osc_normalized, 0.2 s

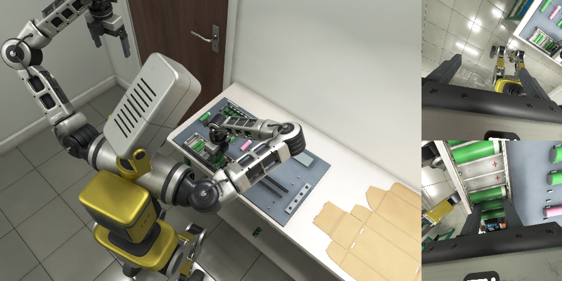R 357 -119 40, 0 0 -100, 96 -27 0, 41. L 343 283 448, 0 0 -100, 0 -100 0, 110. Base. Camera -281 -384 1076, 54 25 -80, 44 -90 2

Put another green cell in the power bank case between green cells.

[0.045, -0.008, 0.144, 0.005, -0.003, 0.000, 0.03, 0.000, 0.000, 0.000, 0.000, 0.000, 0.000, -1.00, 0.000, 0.000, 0.000]
